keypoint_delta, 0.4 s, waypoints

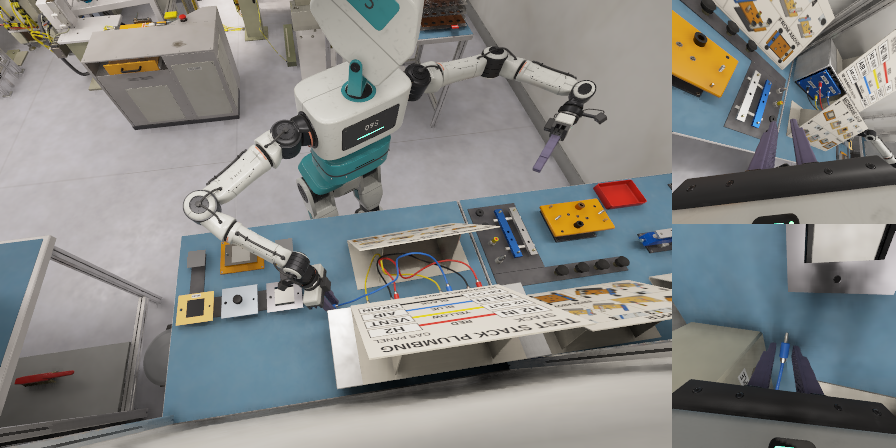R -18 1035 226, 39 88 -25, 5 25 97, 30. L 679 835 649, -40 61 -68, -52 -77 -37, 24. Base. Camera 1060, -1 89 46, 100 1 0

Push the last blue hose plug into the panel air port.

R500497501501508528498493472 L500500500
